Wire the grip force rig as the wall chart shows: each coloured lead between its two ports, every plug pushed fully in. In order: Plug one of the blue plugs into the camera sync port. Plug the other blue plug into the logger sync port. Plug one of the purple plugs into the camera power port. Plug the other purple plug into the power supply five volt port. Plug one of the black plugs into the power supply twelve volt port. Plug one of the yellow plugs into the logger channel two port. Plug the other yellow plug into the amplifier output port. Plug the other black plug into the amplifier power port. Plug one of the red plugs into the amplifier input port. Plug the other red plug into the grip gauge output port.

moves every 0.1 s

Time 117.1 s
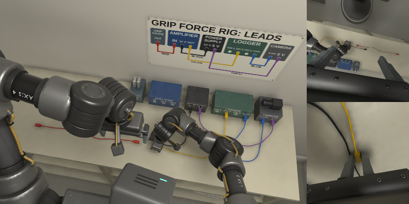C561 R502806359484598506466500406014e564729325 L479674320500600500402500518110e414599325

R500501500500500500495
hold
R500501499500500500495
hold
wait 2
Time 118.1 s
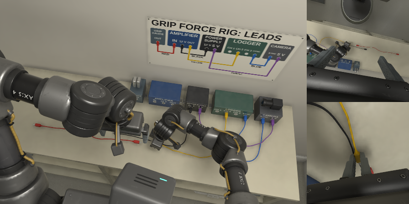C561 R503800361484598508459500409013e566724327 L479674320500600500402500518110e414599325

R505482512499512500500e502478512
R505485515500514500500e501479511
R506489519500515500500e499480510
R506491521500516500500e498482509
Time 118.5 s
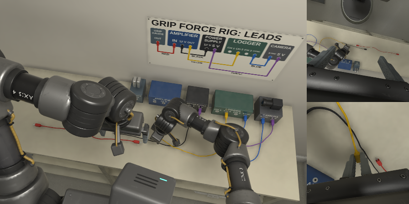C561 R505795367486598510443500418013e567717332 L479674320500600500402500518110e414599325

R508493522500517500500
R508494522500517500500
R508495522500517500500
R508496521500517500500
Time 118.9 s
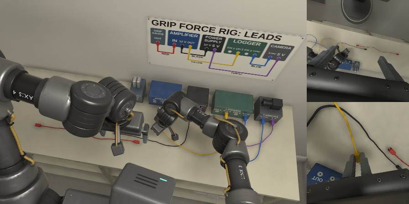C561 R508793375488598513426499433013e565713334 L479674320500600500402500518110e414599325

R508498519501517500500
R508500518501516500500
R508501517500516500500
R508501516500516500500
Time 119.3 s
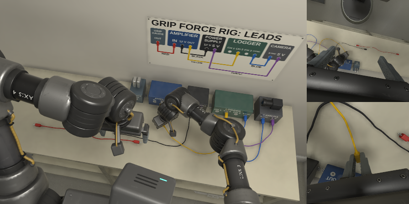C561 R511793382491598515413499450013e563712334 L479674320500600500402500518110e414599325

R508500516500516500500
R508501516500516499500
R508501516500516499500
R508501516501516500500
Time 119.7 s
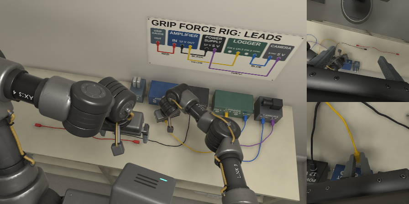C561 R514793388495599516405500469013e559711335 L479674320500600500402500518110e414599325

R509501515501516500500
R510502515500516500500
R510502515500516500500
R510503516500516500500
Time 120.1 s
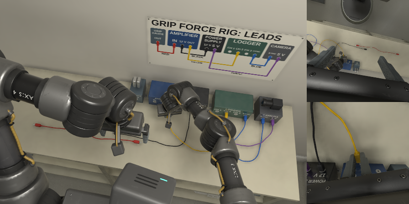C561 R517794394498598517400500490013e554710335 L479674320500600500402500518110e414599325

R510504516501516500500
R509505516500515500500
R509506515501513500500
R507507513500511500500
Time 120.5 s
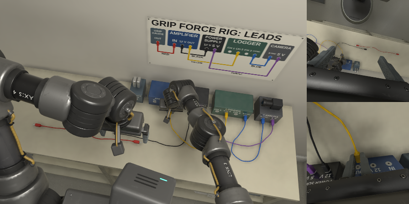C561 R521796400501598517400499509013e545708336 L479674320500600500402500518110e414599325

R504508509501508500500e468496497
R502506506501507499500e493504497
R504504504500505499500e514510499
R505501501
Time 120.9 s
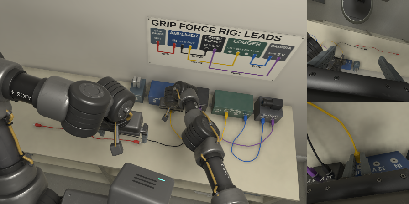C561 R522798402503598517402500518013e540708335 L479674320500600500402500518110e414599325

hold
hold
hold
hold
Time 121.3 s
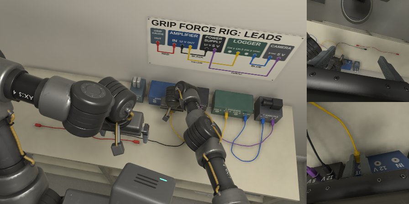C561 R522798402503598517402500518013e541709335 L479674320500600500402500518110e414600325

hold
hold
R501499501 L501503500
Re506506501 L500508500e500508500
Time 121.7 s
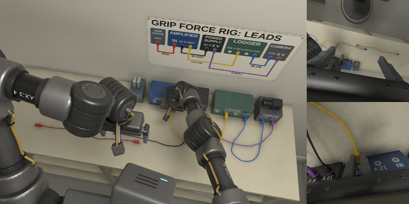C561 R523798402503598517402500518013e541709335 L479675320500600500402500518110e414600325

Re511512502 L499514499e500514500
Re514517503 L500517500e500519498
Re512515503 L501518500e500519499
Re510514503 L501519500e500520499
